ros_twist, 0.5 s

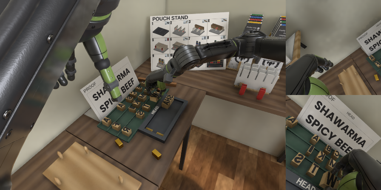R 500 -206 70, 5 0 -100, 100 0 5, 13, tips 15 28 124, 16 67 125, 7 44 65, -10 40 58, -21 39 53. L 448 116 352, 0 0 -100, -100 0 0, 96, tips 15 12 123, 21 -106 124, 4 -106 125, -13 -107 122, -28 -104 102. Base. Camera 240 256 514, 44 -63 -64, -85 -52 -7

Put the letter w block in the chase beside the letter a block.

right_twist: {linear: {x: -0.086, y: 0.035, z: -0.028}, angular: {x: 0.00, y: 0.00, z: 0.00}}
right_gripper: {position: 0.000}
right_thumb: {thumb_x: 0.000, thumb_y: 0.000, thumb_z: 0.000}
right_index: {index_x: 0.000, index_y: 0.000, index_z: 0.000}
right_middle: {middle_x: 0.000, middle_y: 0.002, middle_z: -0.004}
right_ring: {ring_x: 0.000, ring_y: 0.000, ring_z: 0.000}
right_little: {little_x: -0.002, little_y: 0.004, little_z: -0.004}
left_twist: {linear: {x: -0.001, y: 0.000, z: 0.000}, angular: {x: 0.00, y: 0.00, z: 0.00}}
left_gripper: {position: 0.096}
left_thumb: {thumb_x: 0.000, thumb_y: 0.000, thumb_z: 0.000}
left_index: {index_x: 0.000, index_y: 0.000, index_z: 0.000}
left_middle: {middle_x: 0.000, middle_y: 0.000, middle_z: 0.000}
left_ring: {ring_x: 0.000, ring_y: 0.000, ring_z: 0.000}
left_little: {little_x: 0.000, little_y: 0.000, little_z: 0.000}
cmd_vel: {linear: {x: 0.000, y: 0.000}, angular: {z: 0.000}}
